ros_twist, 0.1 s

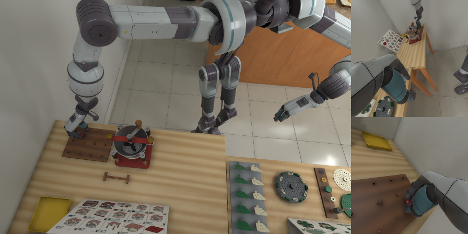R -16 -947 39, 1 0 -100, 11 -99 0, 13, tips 22 39 154, 33 73 155, 9 72 155. L 414 23 226, -2 -2 -100, 2 100 -2, 23, tips 21 -28 153, 22 -88 154, 9 -54 93. Base. Camera 646 -708 1113, -44 23 -87, 42 91 3

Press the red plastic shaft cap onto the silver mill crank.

right_twist: {linear: {x: 0.047, y: 0.039, z: 0.171}, angular: {x: 0.00, y: 0.00, z: 0.22}}
right_gripper: {position: 0.000}
right_thumb: {thumb_x: 0.000, thumb_y: 0.000, thumb_z: 0.000}
right_index: {index_x: 0.000, index_y: 0.000, index_z: 0.000}
right_middle: {middle_x: 0.000, middle_y: 0.000, middle_z: 0.000}
left_twist: {linear: {x: 0.000, y: 0.000, z: 0.000}, angular: {x: 0.00, y: 0.00, z: 0.00}}
left_gripper: {position: 0.023}
left_thumb: {thumb_x: 0.000, thumb_y: 0.000, thumb_z: 0.000}
left_index: {index_x: 0.000, index_y: 0.000, index_z: 0.000}
left_middle: {middle_x: 0.000, middle_y: 0.000, middle_z: 0.000}
cmd_vel: {linear: {x: 0.000, y: 0.000}, angular: {z: 0.00}}
